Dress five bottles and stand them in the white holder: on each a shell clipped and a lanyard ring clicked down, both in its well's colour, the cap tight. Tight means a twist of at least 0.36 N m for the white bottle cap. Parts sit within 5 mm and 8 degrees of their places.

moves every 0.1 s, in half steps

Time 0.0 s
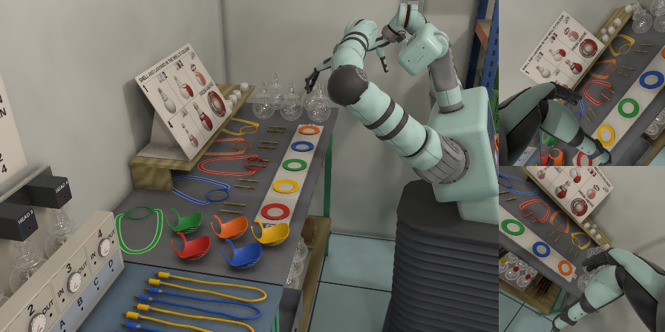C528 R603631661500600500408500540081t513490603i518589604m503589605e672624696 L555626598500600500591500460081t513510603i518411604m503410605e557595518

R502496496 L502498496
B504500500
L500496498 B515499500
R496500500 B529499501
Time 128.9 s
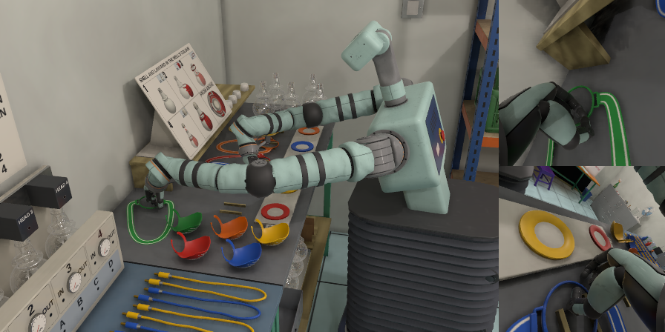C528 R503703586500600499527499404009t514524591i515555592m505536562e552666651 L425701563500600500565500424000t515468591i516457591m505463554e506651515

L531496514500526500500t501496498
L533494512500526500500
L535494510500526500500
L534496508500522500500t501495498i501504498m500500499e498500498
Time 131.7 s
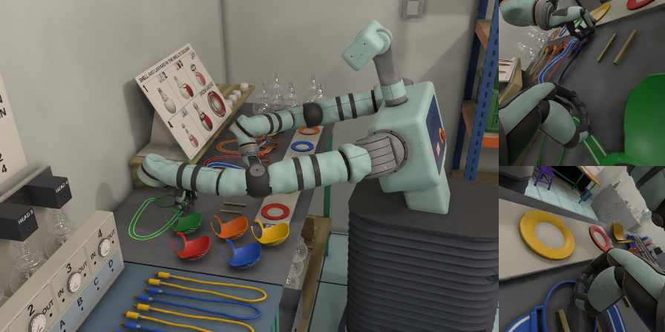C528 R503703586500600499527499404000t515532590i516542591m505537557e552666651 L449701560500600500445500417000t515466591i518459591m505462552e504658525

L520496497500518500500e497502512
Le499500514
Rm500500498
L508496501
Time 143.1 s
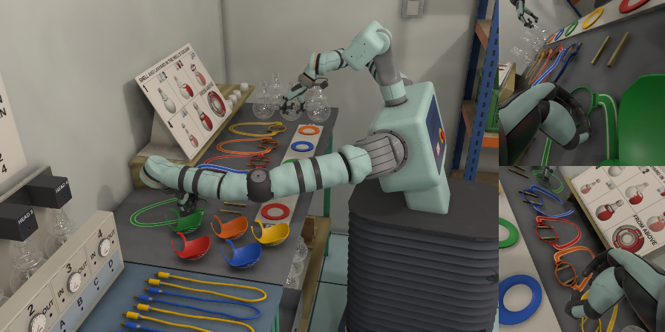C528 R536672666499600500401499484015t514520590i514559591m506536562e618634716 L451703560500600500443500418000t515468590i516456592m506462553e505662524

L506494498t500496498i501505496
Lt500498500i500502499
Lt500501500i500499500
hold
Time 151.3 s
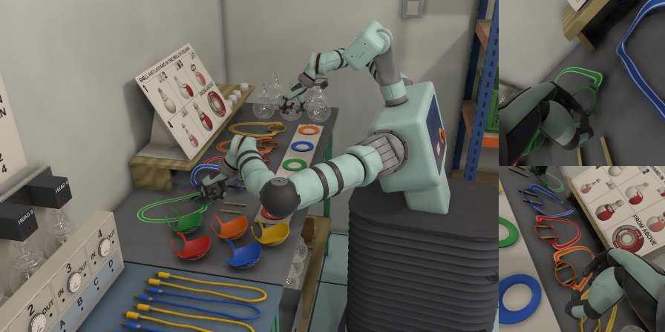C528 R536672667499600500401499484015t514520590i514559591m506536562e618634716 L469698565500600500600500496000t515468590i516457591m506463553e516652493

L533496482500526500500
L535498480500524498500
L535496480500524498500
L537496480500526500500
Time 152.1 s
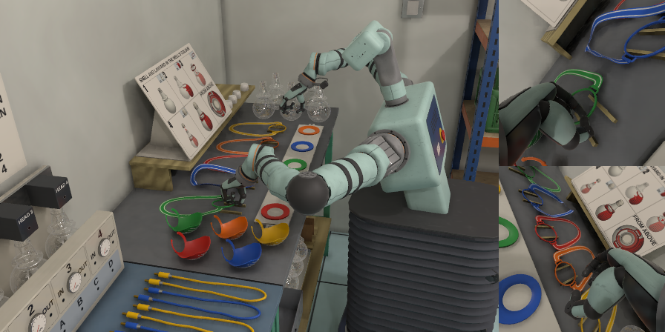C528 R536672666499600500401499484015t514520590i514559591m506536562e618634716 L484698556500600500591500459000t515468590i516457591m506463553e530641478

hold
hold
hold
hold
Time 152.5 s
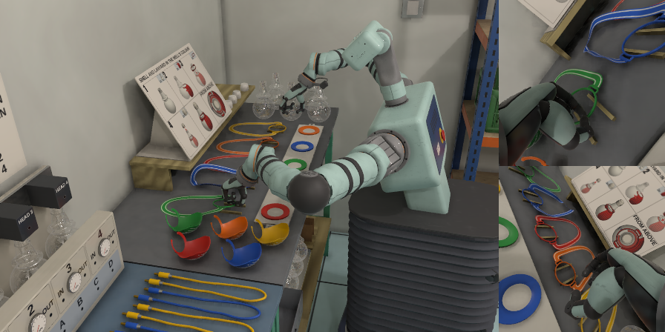C528 R536672667499600500401499484015t514520590i514559591m506536562e618634716 L484698557500600500591500458000t515468590i516457591m506463553e531641477

hold
L512498497
L520498495
L524496496
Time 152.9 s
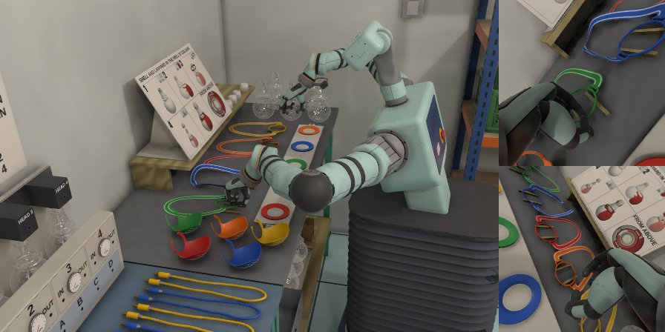C528 R536672666499600500401499484015t514520590i514559591m506536562e618634716 L487698556500600500591500459000t515468590i516457591m506463553e532639476

L524496498t500494497i501506496m500499499
L522498497
L518500497500500498500
L512504497
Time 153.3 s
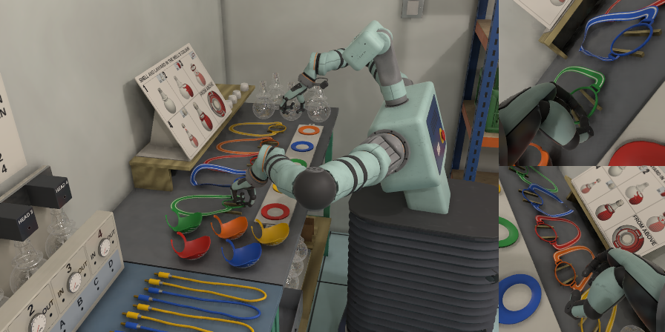C528 R536672667499600500401499484015t514520590i514559591m506536562e618634716 L491698555500600500591500459000t515468590i516457591m506462552e534637476

L506508496
L504508498
L504506498
L504504498
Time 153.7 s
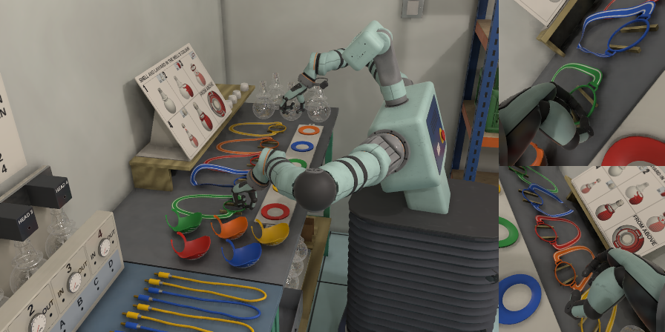C528 R536672666499600500401499484015t514520590i514559591m506536562e618634716 L492700555501600500591499459000t515468590i516457591m506462552e534638475

hold
hold
L502496500
hold
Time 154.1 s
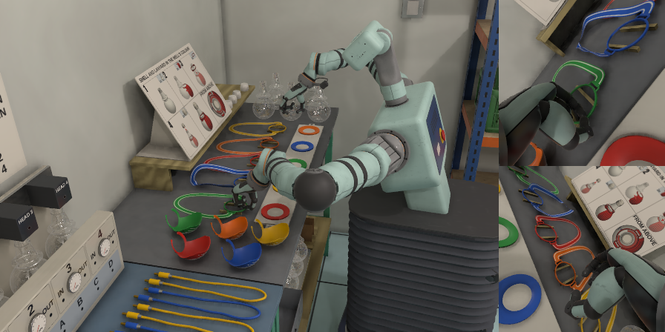C528 R536672666499600500401499484015t514520590i514559591m506536562e618634716 L492701555501600500591499459000t514468590i516457591m506462552e534638475

hold
L502496500t501496498i501505497
L502494500t500499499i500502499
Lt500501500i500499500
Lt500501500i500498500
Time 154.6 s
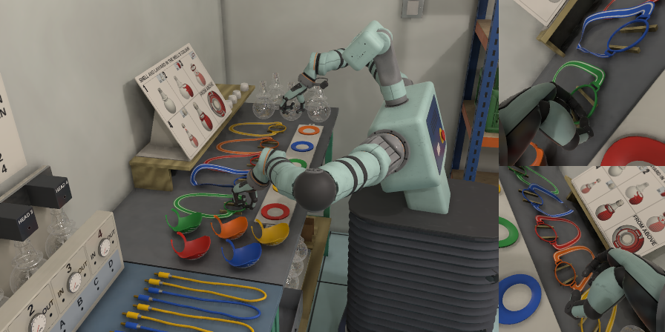C528 R536672667499600500401499484015t514520590i514559591m506536562e618634716 L492700555501600500591499459000t514468590i516456591m506462552e534638475

Lt500502500i500497500
Lt500506500i499492500m500501503
L502492498t500511501i498488500m500501505
L502488498t500512501i498487500
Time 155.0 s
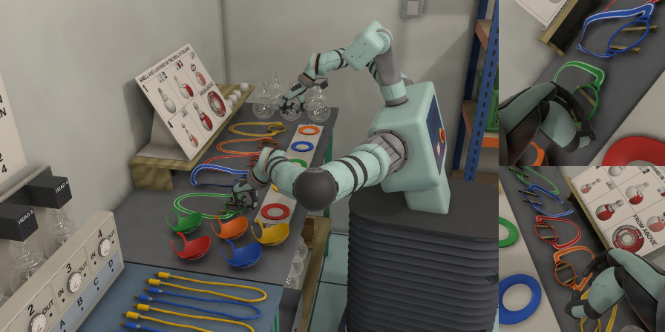C528 R536672666499600500401499484015t514520590i514559591m506536562e618634716 L492699555501600500591499459008t514475591i515447591m506463556e534638475

L502480500t500508501m500500505
L502472500t500503499m500500505
L502466500t500501499
L502460500m499500503
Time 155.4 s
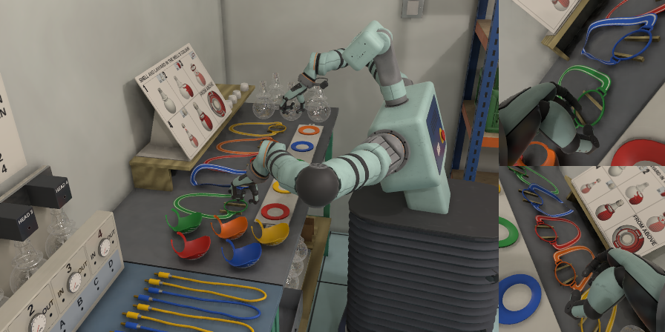C528 R536672667499600500401499484015t514520590i514559591m506536562e618634716 L492693555500600500591499459016t514481590i514440591m506463561e535635475

L502456498
L502456498
L502472500
hold
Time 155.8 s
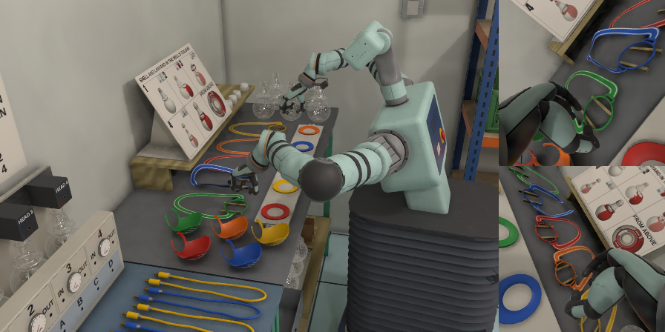C528 R536672667499600500401499484015t514520590i514559591m506536562e618634716 L492687555501600500591499459017t514481590i514440591m505463562e537632475

hold
hold
R504492498 L502492498502500502500
R504480498e498490498 L504480498e500494498
R504466498e500478496 L504466498e498488500
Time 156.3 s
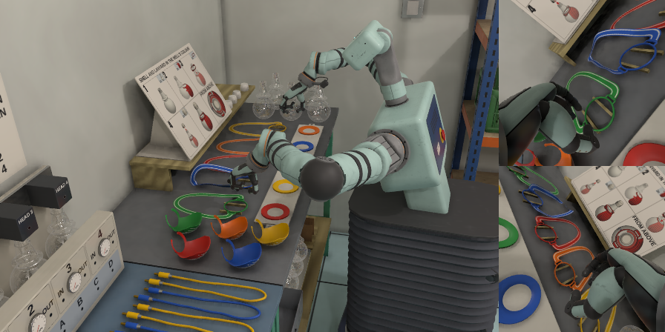C528 R536670666499600500401499484015t514520590i514559591m506536562e618633716 L492685555500600501591500459017t514481590i514440591m505463562e538630474

R506456498e502470494 L504456498e496482500
R506452498500500502500e502466494 L504450498500500502500e496480500
R502446500e502458492 L502446498e498478500
R502460500e499466492 L502460500e496482500
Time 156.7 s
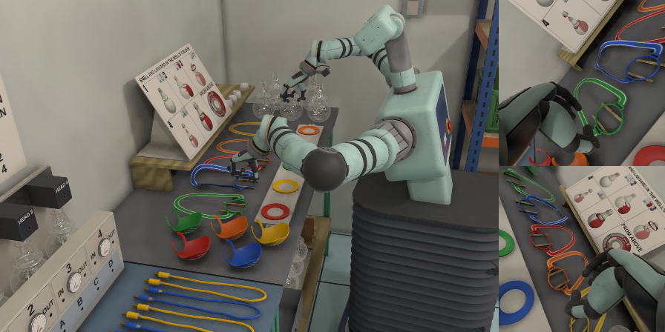C528 R537659666498600500401498484015t514520590i514559591m506536562e620624714 L492674555499600501591501459017t514481590i514440591m505463562e538624474

R500462500e499468492 L500462500e496482502
R500458500e501460492 L500458500e498476500
R502458500e502460492 L502458500e498476502
R504462498e501466492 L504462500e500478502
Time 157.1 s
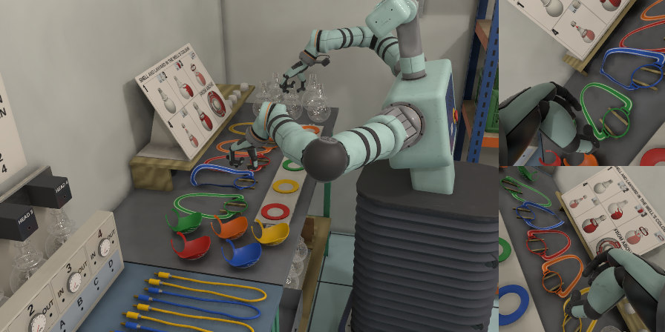C528 R537651666498600500401498484015t514520590i514559591m506536562e621615713 L492665555499600501591501459017t514481590i514440591m505463562e538618474

R502468500e500472494 L502468498e498480502
R500468500e500474494 L500468500e500482502
R500460500e501466492 L500460500e500476504
R502458500e501460492 L502456500500500500500e502472504
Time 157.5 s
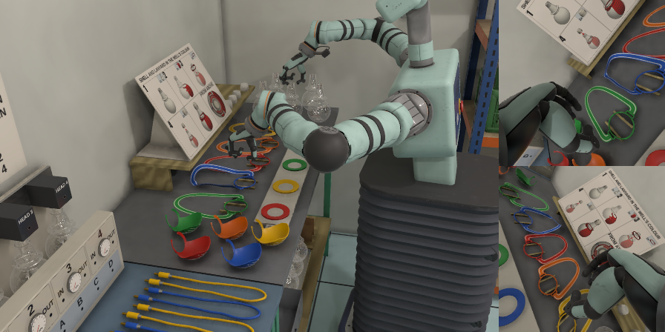C528 R536643666498600500401498484015t514520590i514559591m506536562e622608711 L492658555499600501591501459017t514481590i514440591m505463562e539613474

R504464500e501468492 L504464500e500476504
R502462500500500498500e499468492 L502462500e502474504
R500458500e499462492 L500458500e502468504
R500466500e501468492 L500466500500500498500e500472504
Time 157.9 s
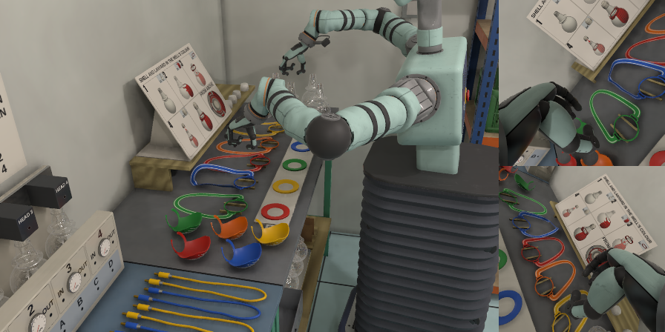C528 R536634666499600500401499484015t514520590i514559591m506536562e622599709 L492649555499600500591501459017t514481590i514440591m505463562e540606475

R500476500e500472494 L502476500e500478506
R500486500e500484496 L502486500e500488504
R502496500 L502496500
R502498500500500500500
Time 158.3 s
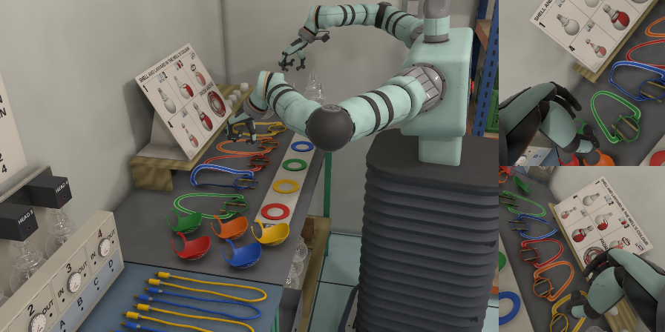C528 R536632666499600500401499484015t514520590i514559591m506536562e622595709 L492647555500600501591500458017t514481590i514440591m505463562e540602475

hold
R502494500
hold
B501499505
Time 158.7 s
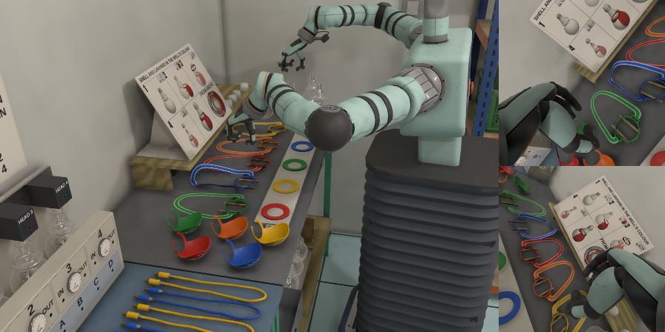C528 R536632666500600500401500484015t514520590i514559591m506536562e622596709 L492647555500600500591500459017t514481590i514440591m505463562e540603475

B503496518
B505493536
B507491550
B509489556
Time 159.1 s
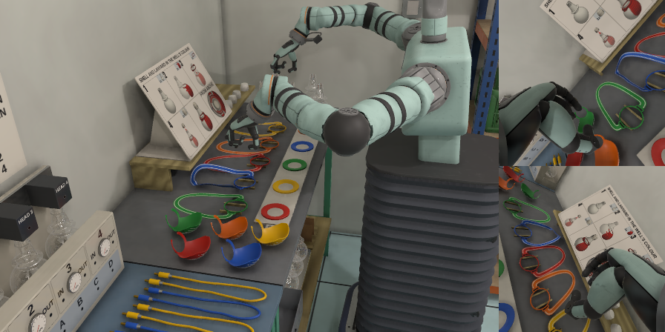C528 R527632660499600500403500474015t514520590i514559591m506536562e608596710 L494647544500600501595500468017t514481590i514440591m505463562e550603470

B509489554
B507491546
B504494531
hold
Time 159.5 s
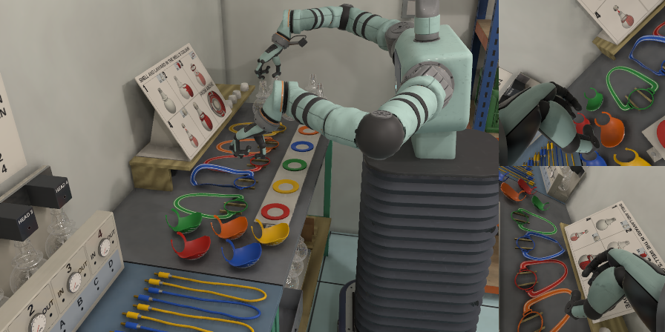C528 R514632650500600500408500461015t514520590i514559591m506536562e589596711 L498647531500600501598500481017t514481590i514440591m505463562e564602464

hold
hold
hold
hold
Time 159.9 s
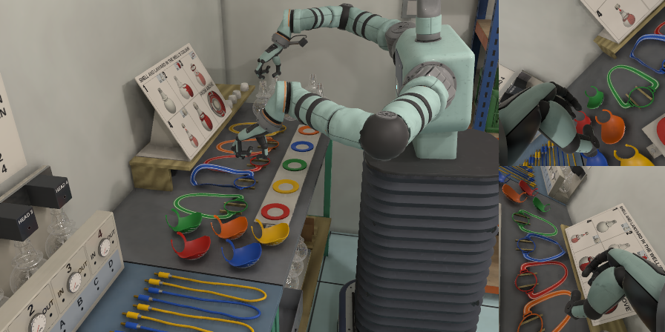C528 R515632649499600500408499461015t514520590i514559591m506536562e588596711 L498647530500600501598500481017t514481590i514440591m505463562e564603464

hold
Lt500502504i500496506m500500505
Lt500510511i501486512m499495521
Lt500521514i504477513m499475538
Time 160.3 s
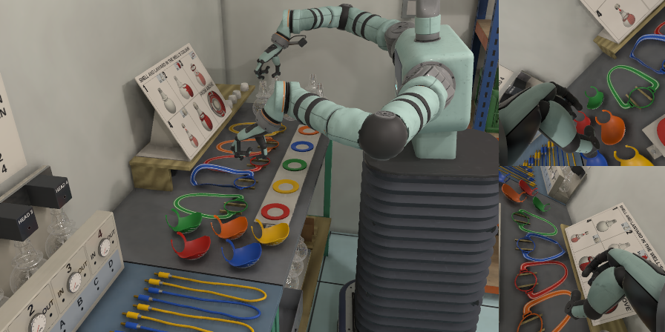C528 R514632649500600500408500461015t514520590i514559591m506536562e588596711 L498647530500600501598500481022t514484594i514435598m505463569e564602464

Lt500526509i505477507m499455537
Lt499521503i505487502m500453523
Lt499511499i503493499m503467506
Lm502484500
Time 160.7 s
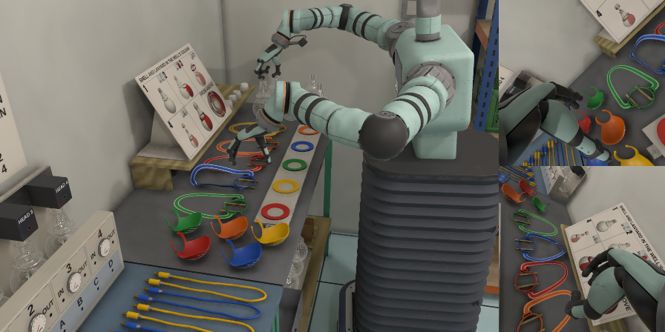C528 R514632649500600500408500461015t514520590i514559591m506536562e588596711 L498647530500600501598500481081t513509604i519412605m504416606e564603464

Lm501494499
hold
hold
Rt500498504i500503506m499500505
Rt500489512i501513513m499505521
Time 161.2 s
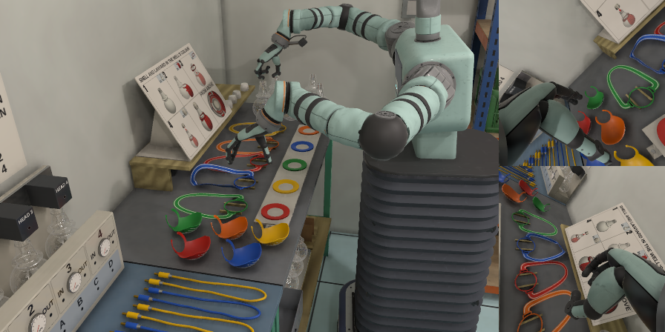C528 R515632649499600500408500461016t514520591i514560593m505536563e588596711 L498647530500600501598500481081t513510603i520411604m505410605e564602464

Rt501477514i504524513m499525538
Rt500474509i505525507m500546537
Rt498479502m501544523
Ri503507499m501533506
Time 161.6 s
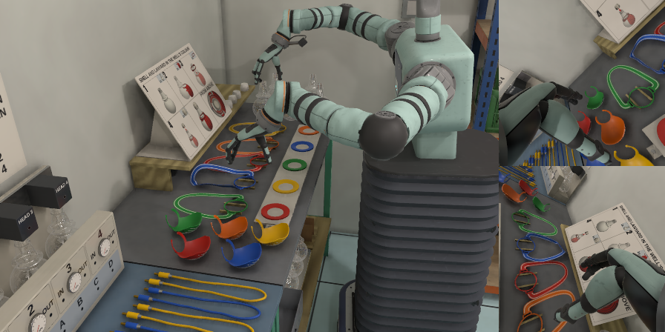C528 R515632649499600500408500461074t514494604i518587605m505574605e588596711 L498647530500600501598500481081t513510603i520411604m505410605e564603464

Rm501516500
hold
hold
R522502527502512502500t500503501i500497501m500496500 L502512496500500502500t500492501i500503501m500504500
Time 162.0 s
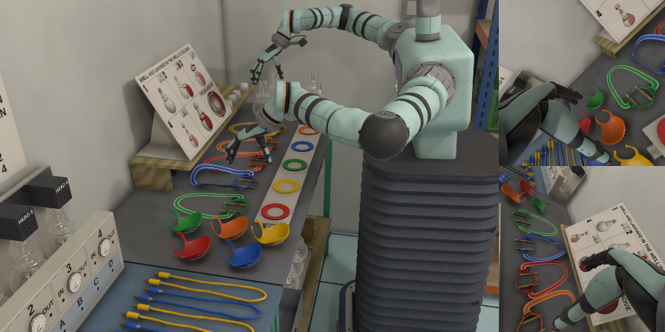C528 R515632649499600500408500461081t512490603i520589604m506589605e588596711 L498647530500600501598500481081t513510603i520411604m505410605e564602464

R545510557506524502500t500508501i500491501m500490500 L501528492500500504500t500487501i500509501m500509500
R559514576506532502500t500511501i500489501m500488500 L501534490500500504500t500485501i500511501m500513500
R567516588502540502500t500512500i500489500m500489500 L499536488502498506500t500488500i501512500m500512500
R570518597500546502500t500505501i501500500m500499500 L497542486501498508500t500488500i501510500m500512500
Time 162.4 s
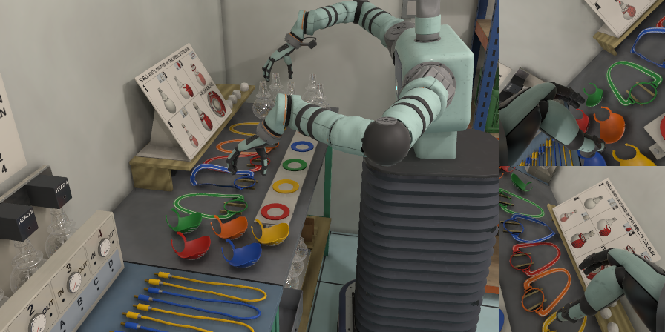C528 R526635665497600503401498484065t513500605i520578606m505578605e606591717 L497655528497600501598503482061t513496605i520422606m505422605e566606463

R572520601502550502500t500501500i501500500m500499500 L497544484501500508500t500487500i500511500m500512500
R574520605502552500500t500502500i500499500m500499500 L497544484503500508500t500492500i500511500m500512500
R574518605500554500500t500507500i500495500m500496500 L497542486501498508500t500494500i500511500m500511500
R574518603498554500500t500500499i500499500m500498500 L499540488501498508500t500497500i500505500m500505500
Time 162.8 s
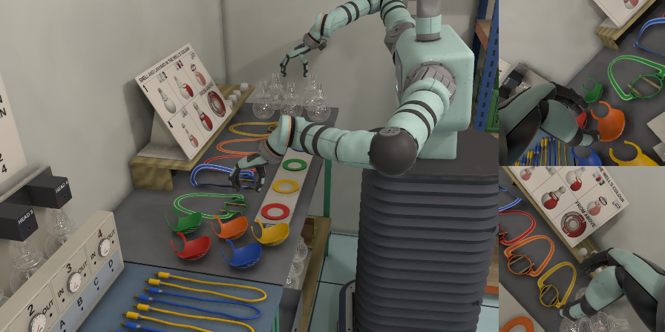C528 R542640688497600504403496523060t512504605i520576606m505576605e630581717 L496665525491600502598509483036t513485605i520435606m505436605e569611462

R576518603498552500500t501500500 L499538490501500508500t500497500i500505500m500504500
R574516599500546500500t500498500i500499500 L499536492500500506500t499500500i500502500m500501500
R568518590498542498500 L500534494500500506500t500496499i500504499m500503499
R561520580498536498500e535482480 L498530498500500506500t500499500i500501500m501500500
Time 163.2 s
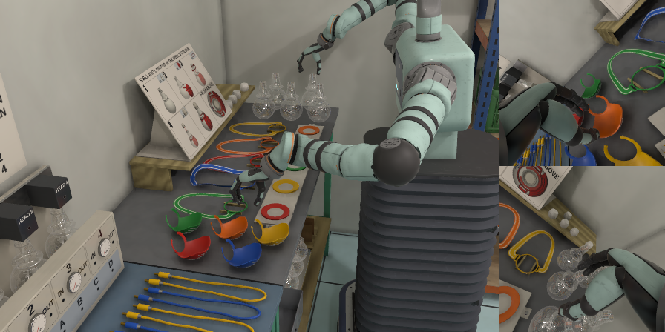C528 R558645710499600503417497556059t513504605i520575606m505575605e645571710 L495674523486599503597514483030t513482604i520440605m505440605e570616461

R552524567498530500500 L498526500500500506500t500495499i500503499m500502499
R541534551496524498500 L498524500t500500501i500499500m500500501
R530542534496518498500 L498522500
R515542517 L498518500
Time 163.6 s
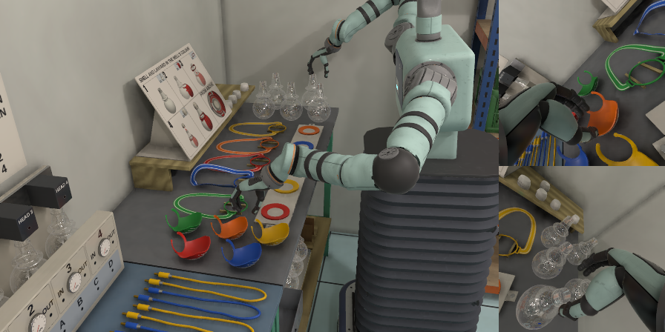C528 R567653721500600500429500571059t513504605i520575606m505575605e647570708 L494680523484599503597517483027t513480605i520441605m505440605e571622462

R504538504 L500514500t500501500
R502522500 L500508500
L502500498500500502500
hold
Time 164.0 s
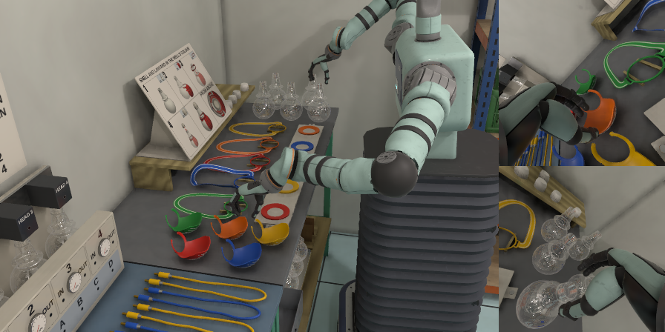C528 R567658722500600500430500571059t513504605i520575606m505575605e645572710 L494682523483599503597517483028t513481605i520440605m505440606e571623463

hold
hold
L500498500
R500498498
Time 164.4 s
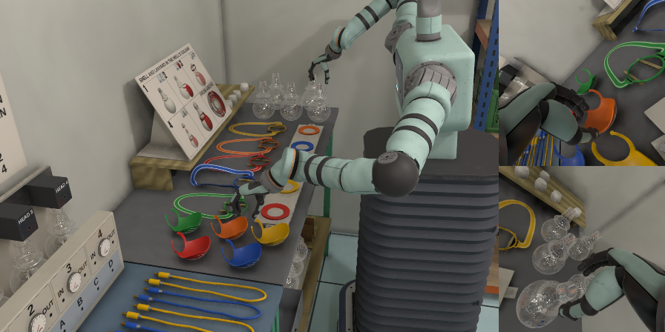C528 R567658722500600500430500571059t513504605i520575606m505575605e645572710 L494682523483598503597517483028t513481605i520440605m505440606e571623463

R498496498
R500496498
hold
hold
hold
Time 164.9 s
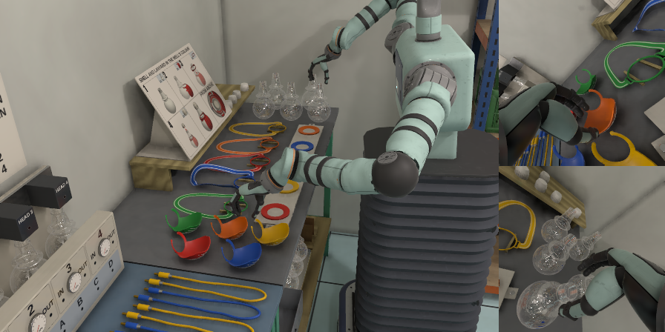C528 R567658722500600500430500571059t513504605i520575606m505575605e645572710 L494682523483598503597517483028t513481605i520440605m505440606e571623463

R502518500 L498516500
R502540502 L494536500
R500544504 L494540500500502500500
R500538504 L494536500
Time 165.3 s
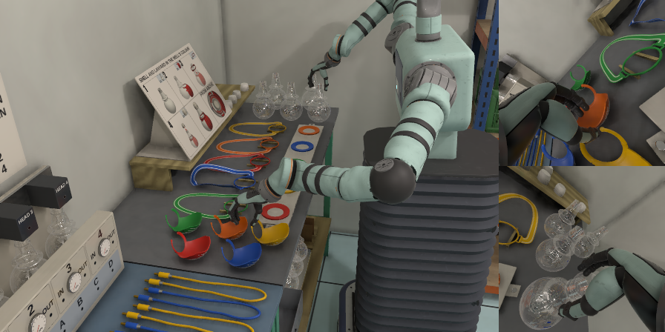C528 R567667722500600500430500571059t513504605i520575606m505575605e642575712 L493690523483599503597517482028t513481605i520440605m505440606e570628464

R502532500 L496530500500502500500
R504526500 L498524500
R502520500 L500518498
R502512500 L500512500
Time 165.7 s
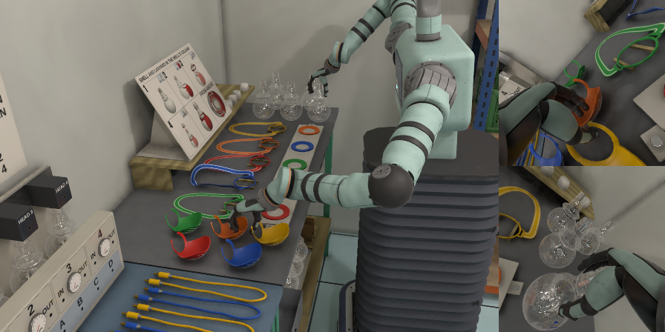C528 R567673723500600500430500571059t513504605i520575606m505575605e639579715 L492696523483599503597517481028t513481605i520440605m505440606e570632466

R502506498
hold
hold
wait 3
L500498498
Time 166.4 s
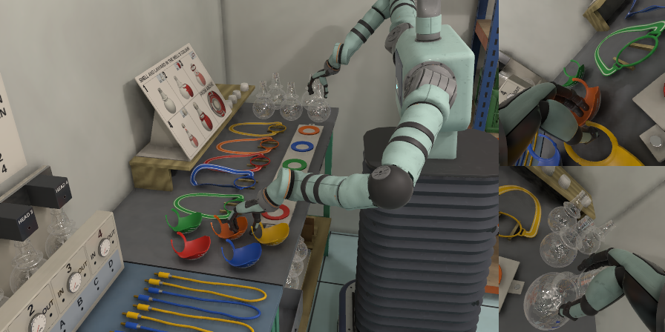C528 R567673723500600500430500571059t513504605i520575606m505575605e638579715 L492696523483599503597517481028t513481605i520440605m505440606e570633466

hold
hold
Rt500501500i500498500m500497500 L502496498t500496500i500502501m500503500
Rt500504500i500496500m500495500 Lt500494500i500504501m500506500
Ri500496500 Lt500494500i500505500
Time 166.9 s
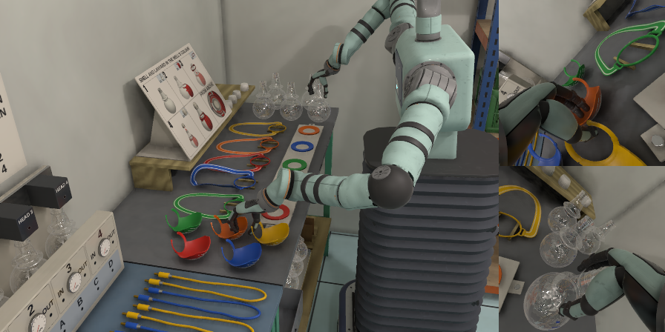C528 R567673723500600500430500571054t513505605i520572606m505572605e638579715 L491696523483599503597517481022t513478605i520442606m505444606e570633466

Ri500496500m500495500 Lt500495500i500507500m500506500
Rt500503500i500496500m500495500 Lt500495500i500507500m500506500
Rt500504500i500495500m500495500 Lt500495500i500506500m500506500
Ri500495500m500495500 Lt500495500i500507500m500506500
